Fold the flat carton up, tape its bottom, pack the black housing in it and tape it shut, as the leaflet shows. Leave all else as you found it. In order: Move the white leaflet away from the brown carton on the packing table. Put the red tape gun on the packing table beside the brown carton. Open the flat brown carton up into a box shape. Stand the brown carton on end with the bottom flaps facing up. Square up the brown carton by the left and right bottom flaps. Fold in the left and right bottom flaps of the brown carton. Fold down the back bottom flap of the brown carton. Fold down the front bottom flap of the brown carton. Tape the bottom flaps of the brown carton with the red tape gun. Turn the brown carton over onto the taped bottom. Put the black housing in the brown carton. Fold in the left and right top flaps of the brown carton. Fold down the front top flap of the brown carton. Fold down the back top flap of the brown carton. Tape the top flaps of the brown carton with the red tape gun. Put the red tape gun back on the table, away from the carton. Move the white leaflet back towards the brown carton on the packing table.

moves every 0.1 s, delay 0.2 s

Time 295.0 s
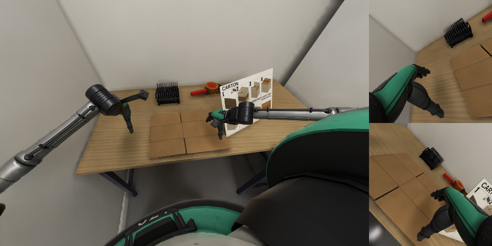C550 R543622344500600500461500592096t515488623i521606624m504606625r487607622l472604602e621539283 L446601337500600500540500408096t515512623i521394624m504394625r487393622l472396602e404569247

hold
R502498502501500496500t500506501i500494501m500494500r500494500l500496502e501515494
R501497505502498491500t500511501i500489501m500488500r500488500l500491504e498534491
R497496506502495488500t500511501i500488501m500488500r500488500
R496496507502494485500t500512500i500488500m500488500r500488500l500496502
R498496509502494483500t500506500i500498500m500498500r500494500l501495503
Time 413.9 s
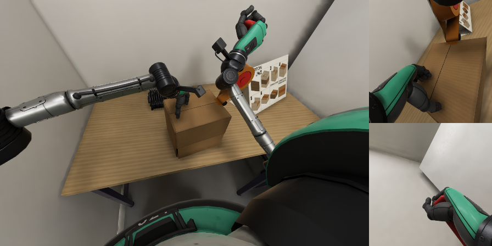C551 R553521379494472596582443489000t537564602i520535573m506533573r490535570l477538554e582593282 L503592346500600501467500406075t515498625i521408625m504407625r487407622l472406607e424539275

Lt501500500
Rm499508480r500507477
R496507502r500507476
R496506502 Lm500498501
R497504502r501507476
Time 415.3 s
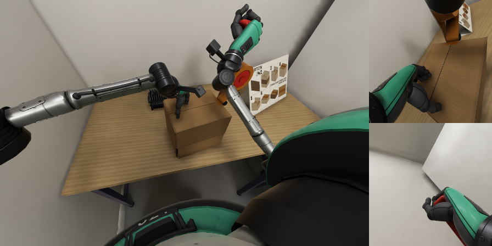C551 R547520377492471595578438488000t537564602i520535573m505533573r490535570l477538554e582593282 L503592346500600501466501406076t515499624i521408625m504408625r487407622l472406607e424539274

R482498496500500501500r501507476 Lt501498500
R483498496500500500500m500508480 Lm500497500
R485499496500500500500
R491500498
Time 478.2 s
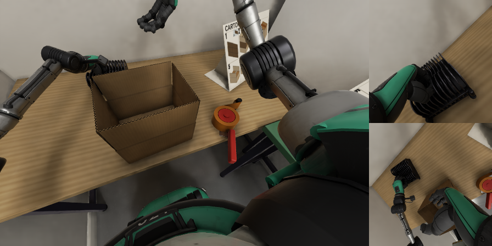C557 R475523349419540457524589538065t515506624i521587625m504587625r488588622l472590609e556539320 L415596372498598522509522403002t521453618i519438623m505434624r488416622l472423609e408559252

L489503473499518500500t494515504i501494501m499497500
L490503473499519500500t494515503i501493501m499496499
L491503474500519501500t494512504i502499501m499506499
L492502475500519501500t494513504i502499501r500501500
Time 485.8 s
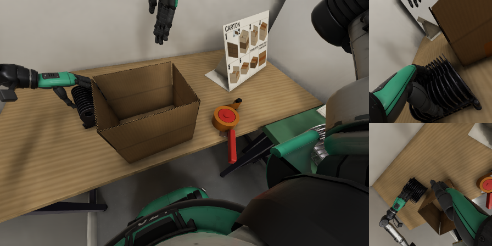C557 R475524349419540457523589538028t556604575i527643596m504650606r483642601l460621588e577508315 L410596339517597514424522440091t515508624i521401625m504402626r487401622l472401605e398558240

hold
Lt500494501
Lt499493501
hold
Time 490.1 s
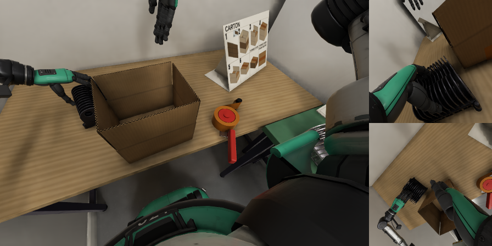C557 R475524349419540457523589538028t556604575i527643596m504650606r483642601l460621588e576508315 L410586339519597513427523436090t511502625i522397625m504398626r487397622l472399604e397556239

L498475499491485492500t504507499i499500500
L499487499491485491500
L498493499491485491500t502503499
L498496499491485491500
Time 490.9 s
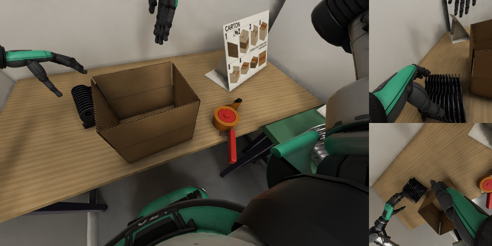C557 R475524348419540457523589538028t556604575i527643596m504650606r483642601l460621588e576508315 L409574338539592502464517408096t515510623i521396625m504396626r487396622l472397603e393552236

L499496499491485492500
L499497499491485492500
L500496498492485491500
L500496498492485491500
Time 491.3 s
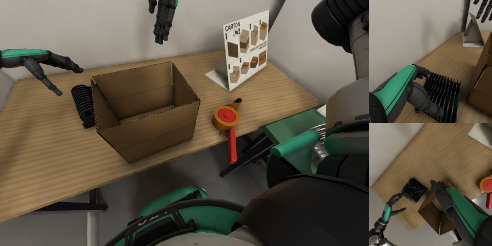C557 R475524348419540457523589538028t556604575i527643596m504650606r483642601l460621588e576508315 L409573338550587500487507401096t515510623i521396625m504396626r487396622l472397603e392551233

L499496498491485491500
L499497499491485492500
L499497499491485492500
L499497499491485492500
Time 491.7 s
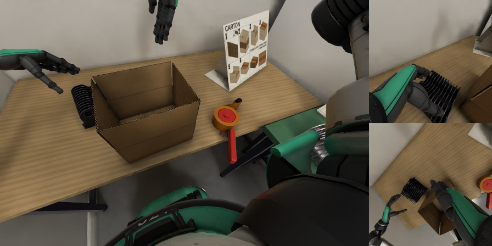C557 R475524348419540457523589538028t556604575i527643596m504650606r483642601l460621588e576508315 L409571337561580502509495401096t515510623i521396625m504396626r487396622l472397603e391551231

L499497499491485491500
L499496498491485491500
L499496498491485491500
L500496498492485492500
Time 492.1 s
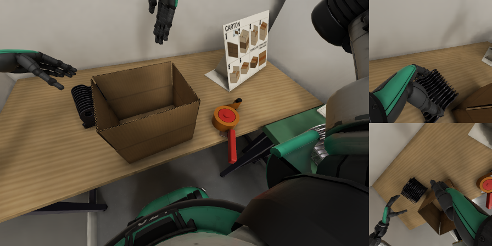C557 R475524348419540457523589538028t556604575i527643596m504650606r483642601l460621588e576508315 L409569337570571507531478408096t515510623i521396625m504396626r487396622l472397603e390550228

L499497498492485492500e496494494
L499496497491485492500
L499496497491485491500
R492503502 L500497497491485491500
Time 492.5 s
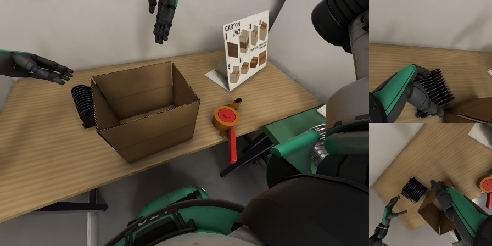C557 R475524348419540457523589538028t556604575i527643596m504650606r483642601l460621588e576508315 L409567336576563515547463420096t515510623i521396625m504396626r487396622l472397603e388548226

R481509505500499500500 L500497498491485491500
R473512507 L500496498491485492500
R470513508 L500497498491485492500
R470514507500499500500 L500496497491485492500
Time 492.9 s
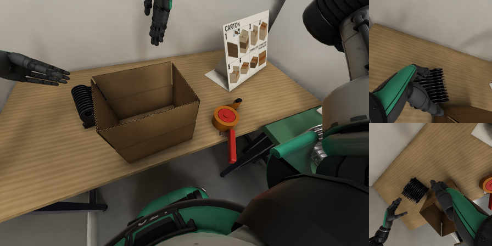C557 R469526350420540456523589538028t556604575i527643596m504650606r483642601l460621588e570509317 L409566336579556523556449435096t515510623i521396625m504396626r487396622l472397603e387547225

R471515506 L500496497491485491500
R472516506 L500496498491485491500
R473517506 L500496498491485491500
R474519505500500500500e476504500 L500496498491486492500
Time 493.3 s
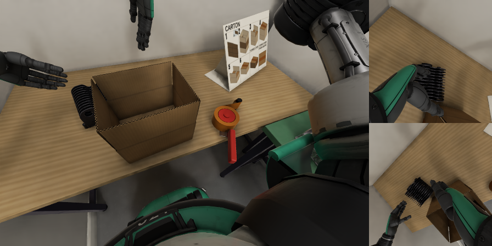C557 R456533353420540454522589539028t556604575i527643596m504650606r483642601l460621588e558511319 L409564335580550534561434456096t515510623i521396625m504396626r487396622l472397603e387546224

R476520504 L500496498492486492500
R478522502 L501495498492485492500
R479526500501500500500 L500495498491485491500
R481528498501499500500 L500496498491485491500
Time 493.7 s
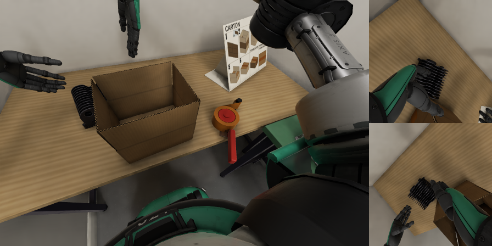C557 R446542355421540454522590538028t556604575i527643596m504650606r483642601l460621588e548514319 L409563335577545545559422477096t515510623i521396625m504396626r487396622l472397603e387545224

R482530497 L501497498491485491500
R482529497 L501497498491485492500
R482527497500500500500 L501496498491486492500
R487519498 L501496498494490494500
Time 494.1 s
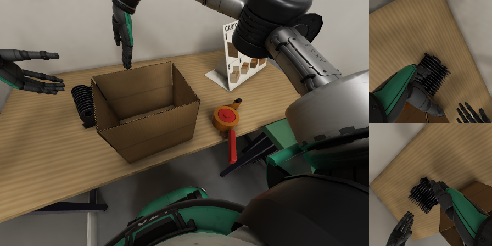C557 R438554354421540453522589539028t556604575i527643596m504650606r483642601l460621588e542520319 L409561335571542556551414501096t515510623i521396625m504396626r487396622l472397603e387544226

R494508499 L501498499497495497500e499496500
hold
hold
L500499500
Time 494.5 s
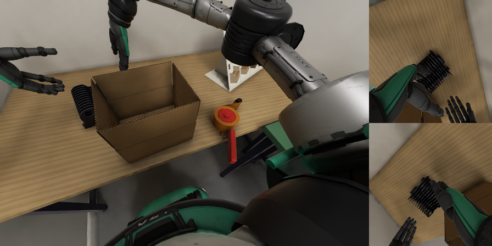C557 R435559353421540453522589539028t556604575i527643596m504650606r483642601l460621588e538522318 L409560334568542560545412511096t515510623i521396625m504396626r487396622l472397603e387543226

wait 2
L499499500
hold
L500499500
hold
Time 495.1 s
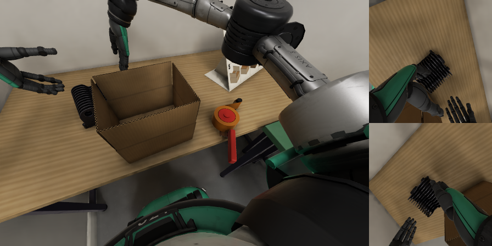C557 R435559353421540453522589539028t556604575i527643596m504650606r483642601l460621588e539522318 L409560335568542560545412510096t515510623i521396625m504396626r487396622l472397603e387542226

hold
Lt501500501i500499500
Lt521489502i501490496m500495499r500498500
Lt550458495i502481491m500483497r499489497l499497499
Lt557429476i504469479m500467489r498481493l495494496
Lt530414458i505472477m501461480r496473485l492488491
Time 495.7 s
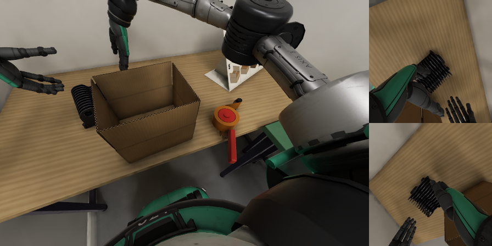C557 R435559353421540453522589539028t556604575i527643596m504650606r483642601l460621588e539522318 L409560335568542560545412510094t541496625i522386621m504389625r487391621l472396602e387542226

Lt492427458i503483484m501475485r496473480l490482483
Lm500488490l493486487
Li501495495m500494494r499490491
Lt490494498l498497496
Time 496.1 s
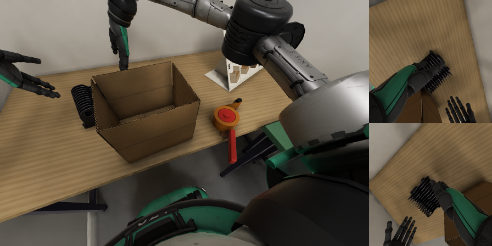C557 R435559353421540453522589539028t556604575i527643596m504650606r483642601l460621588e539522318 L409560335568542560545412510031t565403578i526362603m504351606r483359601l462380589e387542226

R498504498 L500503499l499498497
R491515494e494503499 L498516498501500499500t497498499i500497496l500499498
R486526491500499500500 L497527497502500498500l500500499
R487532491 L498532498l500500501
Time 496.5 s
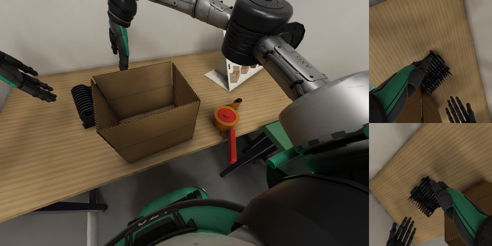C557 R434560353421540453522589539028t556604575i527643596m504650606r483642601l460621588e537523318 L409561334568542560545412510029t556397576i527358600m504347602r482355597l460377585e387543225

R490533492 L500531499i501497496
R494533496 L502530501t501500499
R495531498 L503528502
R492527496 L506523505t499500500i500497496l500500499
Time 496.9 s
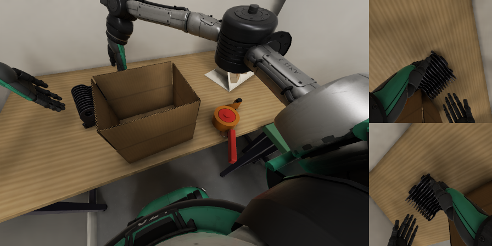C557 R429573349422540452521589540028t556604575i527643596m504650606r483642601l460621588e535529317 L408574334569540561544411509029t556396575i527358599m504347602r482355598l460377585e387548222

R490520493 L509517507t499500500
R489510492 L510508508l500500499
R489503491m500503496 L510503507i500498498
R487500489m501502496r499501498e490497497 L510501507i500497496
